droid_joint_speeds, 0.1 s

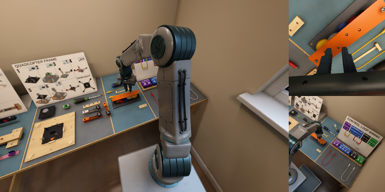R joints 14 27 29 105 -16 52 53, 542 75 101, 2 0 -100, 50 87 1, 19. Torso joints 433. Base. Camera -2 127 642, 63 -20 -75, -29 -96 0

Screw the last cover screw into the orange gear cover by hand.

[0.23, 0.15, 0.50, -0.03, -0.35, 0.11, -1.63, 0.83, -0.003, 0.000, 0.000, 0.00]
